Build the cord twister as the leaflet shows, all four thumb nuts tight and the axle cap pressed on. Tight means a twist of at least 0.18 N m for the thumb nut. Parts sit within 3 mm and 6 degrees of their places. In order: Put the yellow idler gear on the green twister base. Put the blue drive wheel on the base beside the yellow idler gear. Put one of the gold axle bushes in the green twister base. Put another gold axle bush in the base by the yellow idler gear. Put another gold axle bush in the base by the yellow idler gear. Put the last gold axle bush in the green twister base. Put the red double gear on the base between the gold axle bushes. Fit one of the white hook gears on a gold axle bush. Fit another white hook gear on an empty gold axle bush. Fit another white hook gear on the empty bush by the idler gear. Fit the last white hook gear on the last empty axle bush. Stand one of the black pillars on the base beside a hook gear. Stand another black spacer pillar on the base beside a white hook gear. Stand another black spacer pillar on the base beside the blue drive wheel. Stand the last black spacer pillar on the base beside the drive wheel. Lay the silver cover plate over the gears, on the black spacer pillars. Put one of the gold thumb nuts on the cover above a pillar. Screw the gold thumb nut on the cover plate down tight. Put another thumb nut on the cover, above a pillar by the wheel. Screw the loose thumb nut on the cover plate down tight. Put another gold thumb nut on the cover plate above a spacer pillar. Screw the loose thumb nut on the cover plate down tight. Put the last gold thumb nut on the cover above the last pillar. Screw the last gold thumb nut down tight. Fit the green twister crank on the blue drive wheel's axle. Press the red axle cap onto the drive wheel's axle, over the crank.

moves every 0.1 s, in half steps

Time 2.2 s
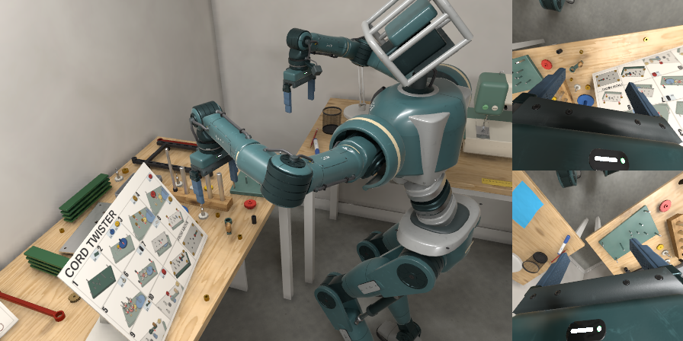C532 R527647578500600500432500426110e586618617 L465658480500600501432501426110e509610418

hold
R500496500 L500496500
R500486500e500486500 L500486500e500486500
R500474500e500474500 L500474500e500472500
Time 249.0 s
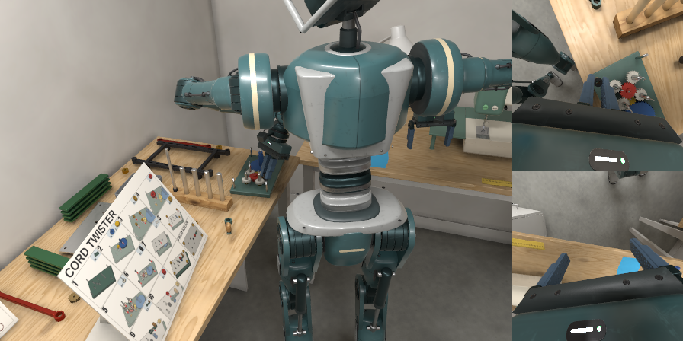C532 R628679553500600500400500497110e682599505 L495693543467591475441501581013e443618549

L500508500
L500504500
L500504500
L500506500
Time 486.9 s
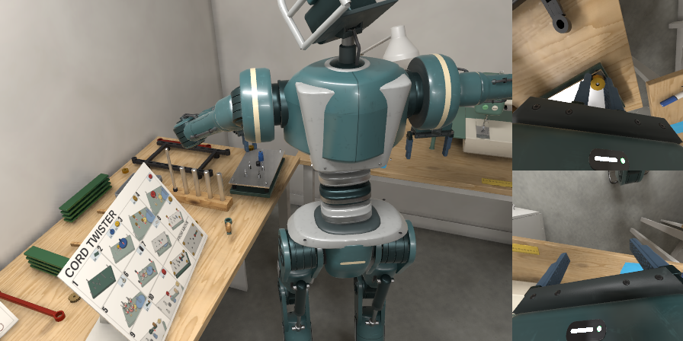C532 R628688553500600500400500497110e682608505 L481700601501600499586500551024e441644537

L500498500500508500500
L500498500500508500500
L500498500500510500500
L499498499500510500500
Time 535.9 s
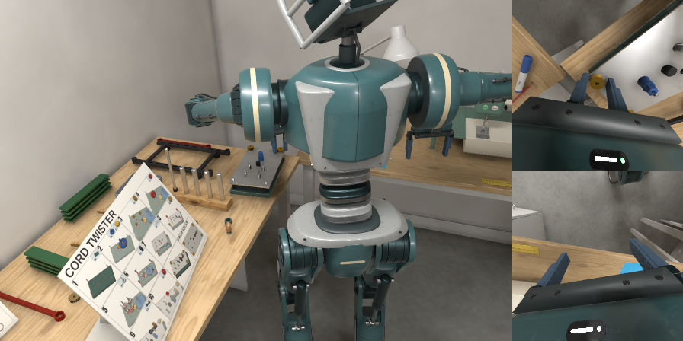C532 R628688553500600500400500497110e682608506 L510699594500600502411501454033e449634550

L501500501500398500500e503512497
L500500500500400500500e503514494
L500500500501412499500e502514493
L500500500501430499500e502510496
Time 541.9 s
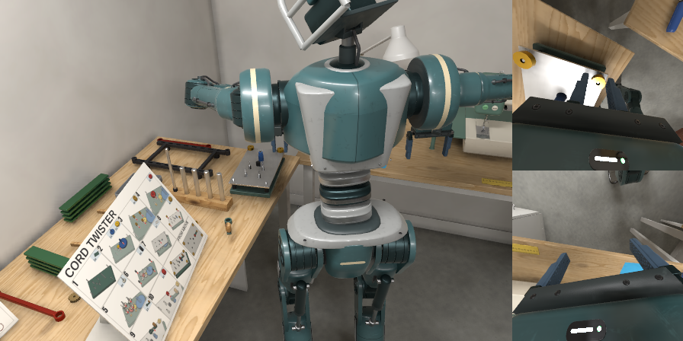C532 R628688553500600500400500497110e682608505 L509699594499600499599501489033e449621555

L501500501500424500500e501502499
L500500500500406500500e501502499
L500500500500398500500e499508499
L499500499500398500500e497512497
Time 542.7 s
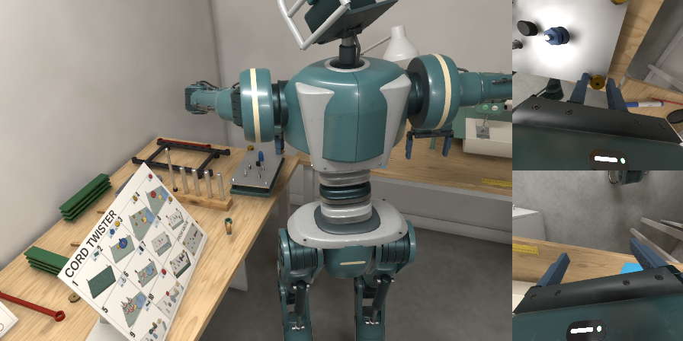C532 R628688553500600500400500497110e682608505 L509698593501600499520500598033e448624554

L500500500500398500500e499510496
L501500499500396500500e500512494
L501500499500398500500e500512494
L500502500500398500500e499512496
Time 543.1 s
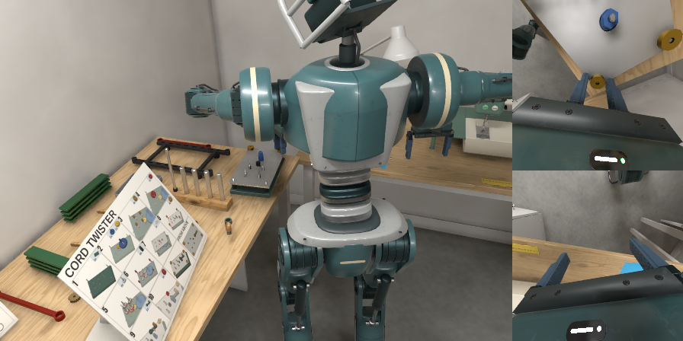C532 R628688553500600500400500497110e682608506 L510699593501600500444500583033e449627553

L500502500500398500500e499514496
L500500500500400500500e500514494
L501498501501398499500e500514494
L500500500501398499500e500514494
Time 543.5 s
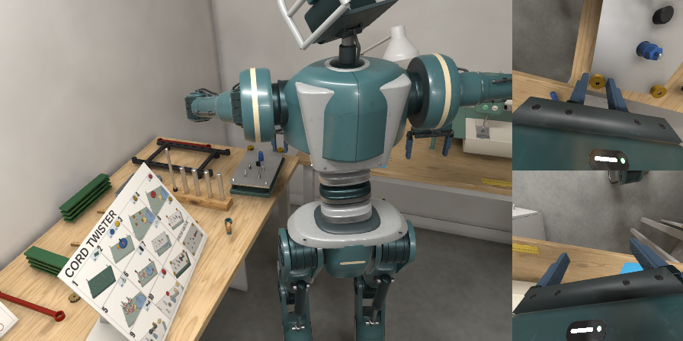C532 R628688553500600500400500497110e682608505 L510699594501600501402501520033e449630552

L500500500500398500500e500514494
L500500500500398500500e502514493
L500500500500396500500e502514493
L500502500500398500500e502516493
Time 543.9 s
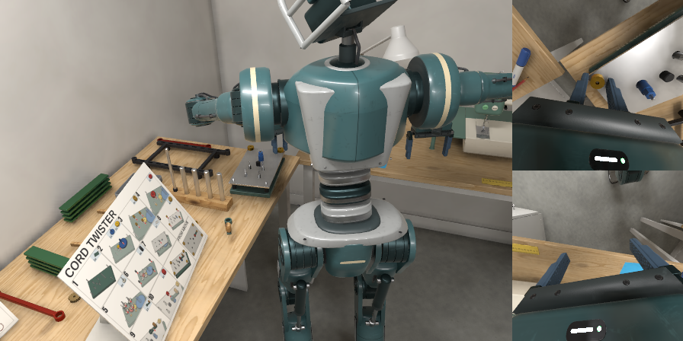C532 R628688553500600500400500497110e682608506 L510699594500600501416501445033e449633551

L500502500501398499500e502516493
L500500497501402499500e499516493
L500498500500420500500e500512494
L500500500500442500500
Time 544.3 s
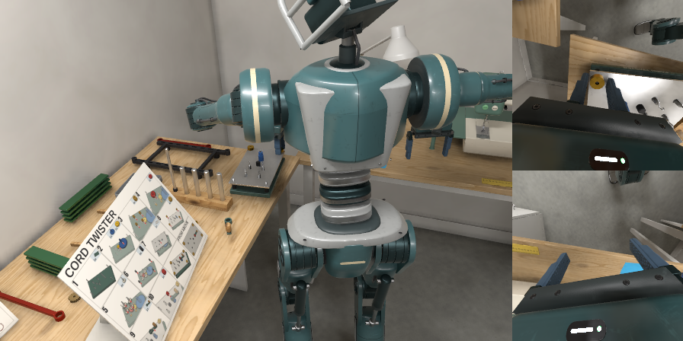C532 R628688553500600500400500497110e682608505 L509698594499600501468501405033e449637549

L500500500500470500500
hold
hold
L500500500500500500496
hold
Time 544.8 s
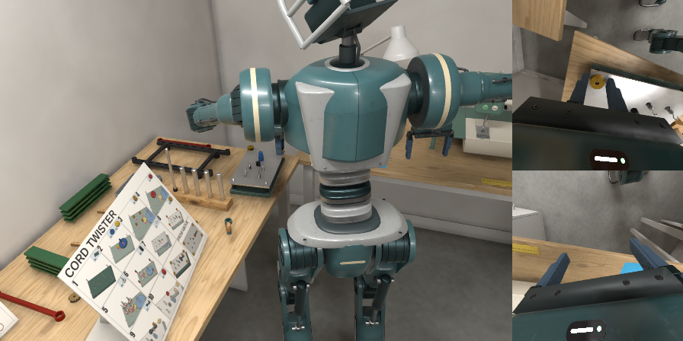C532 R628688553500600500400500497110e682608506 L509699594499600501476501403032e449637549

hold
L500500500500500500496
hold
L500500500500500500496
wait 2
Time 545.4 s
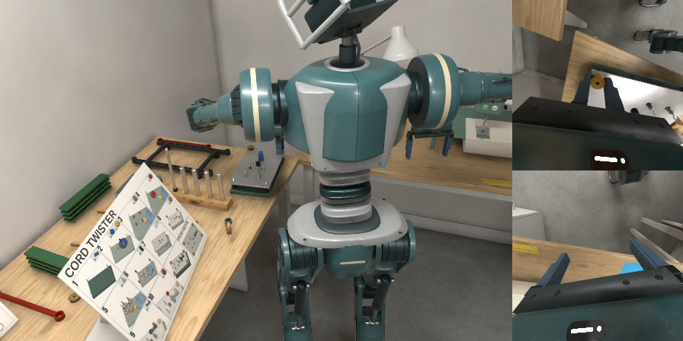C532 R628688553500600500400500497110e682608506 L509699594499600501476501403025e449637549

hold
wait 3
L500502500500506500500
L500502500500526500500
L500502500500550500500
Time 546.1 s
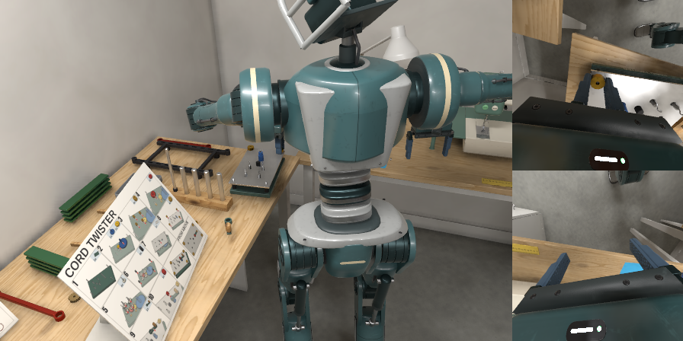C532 R628688553500600500400500497110e682608506 L509699594499600502463501407025e449637549

L500502500500576500500
L500502500500594500500
L499502501500600500500e497480508
L499502501500602500500e497478508
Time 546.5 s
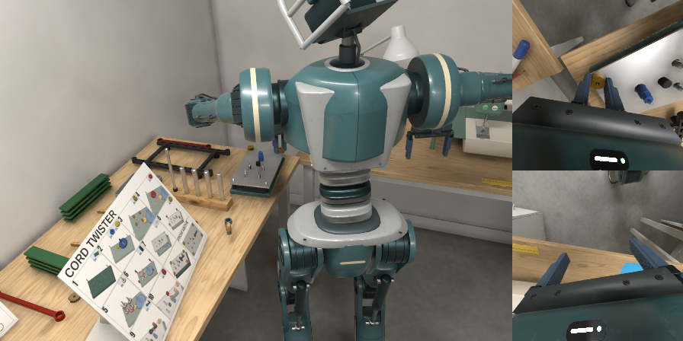C532 R628688553500600500400500497110e682608506 L510699594501600502411501454025e449634550

L499502501500602500500e498482507
L499502501500602500500
L499502501501602501500
L499500501501602501500
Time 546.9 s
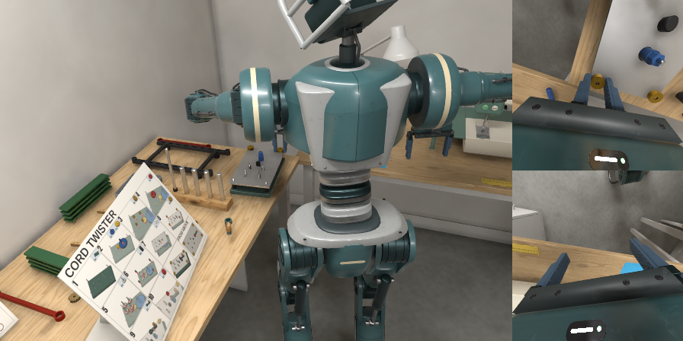C532 R628688553500600500400500497110e682608506 L510699594502600501405501530025e448631552

L499500501500602503500
L499500501500602503500e502482509
L499500501501604501500e500482508
L499500501500602500500e500486506
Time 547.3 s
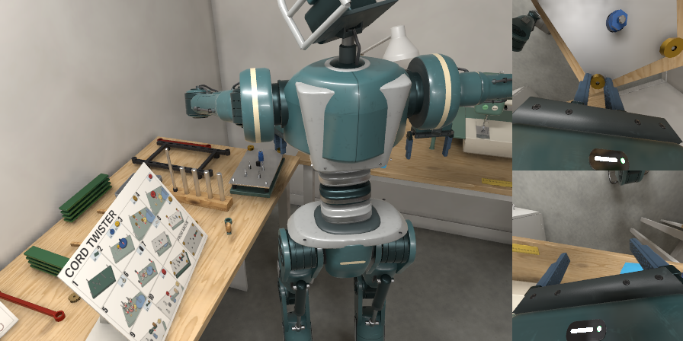C532 R628689553500600500400500497110e682608506 L510699593502600500453501589025e448627553

L499500501501602501500e501486504
L499500501501602501500e503486506
L499500501501602501500e503488506
L500500500501602501500e501488504
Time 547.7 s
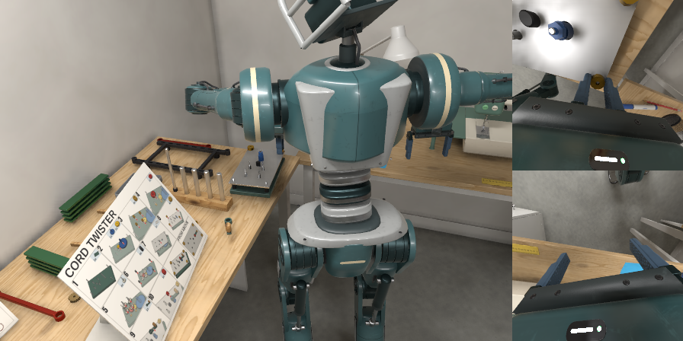C532 R628688553500600500400500497110e682608506 L509699593501600499529500596025e449625554

L500500500501602501500e503488506
L500500500500602500500
L499500501500602500500
L499500501500602500500
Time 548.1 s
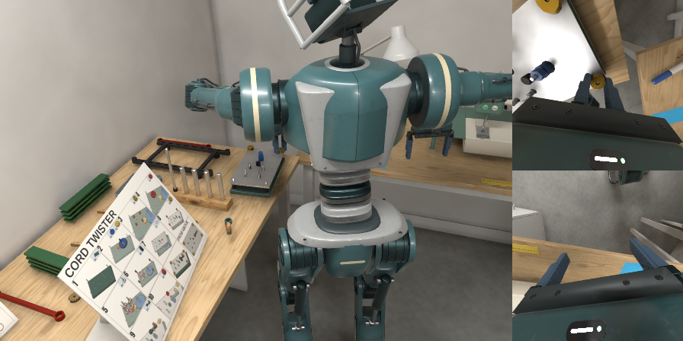C532 R628688553500600500400500497110e682608506 L509699593500600499588500548025e449622555

L499500501501602501500
L500500500501598501500e503486506
L500500500500580500500e503486506
L500500500500558500500
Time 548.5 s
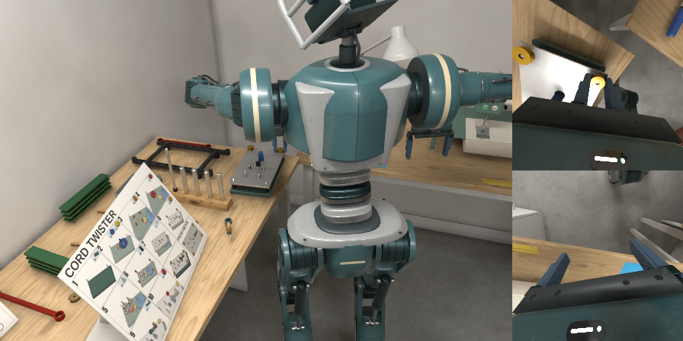C532 R628688553500600500400500497110e682608506 L509699594499600500599501484025e449620556

L500500500500532500500
hold
hold
L500500500500500500514
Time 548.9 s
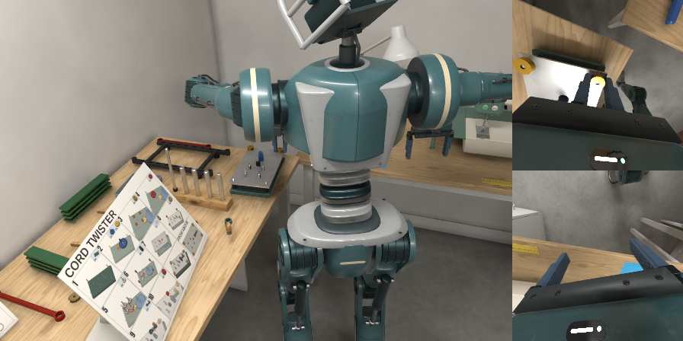C532 R628688553500600500400500497110e682608505 L509699594499600500597501475025e449620556

L500500500500500500508
hold
hold
L500500500
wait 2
L500500500500484500500
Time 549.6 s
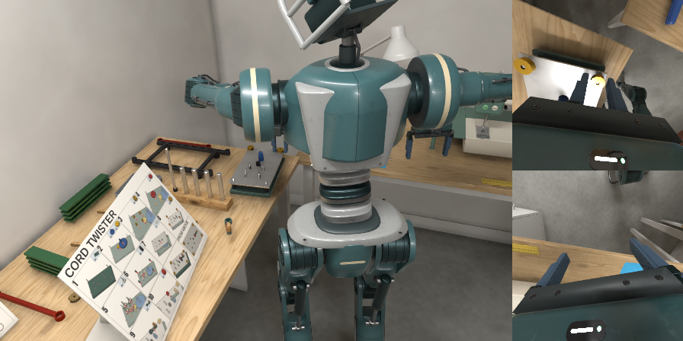C532 R628688553500600500400500497110e682608505 L509699594499600500597501477033e449620556

L500500500500462500500
L500500500500436500500
L500500500500414500500
L500500500500402500500
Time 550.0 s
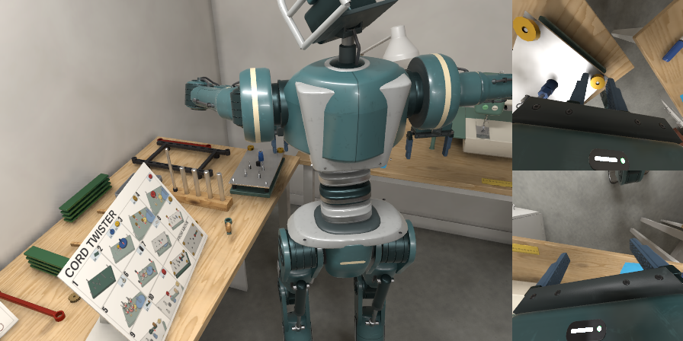C532 R628688553500600500400500497110e682608505 L509699593500600499595501530033e449622555

L500500500500400500500e500506497
L500500500500400500500e500504500
L500500500500398500500e499508499
L500500500500396500500e499510496
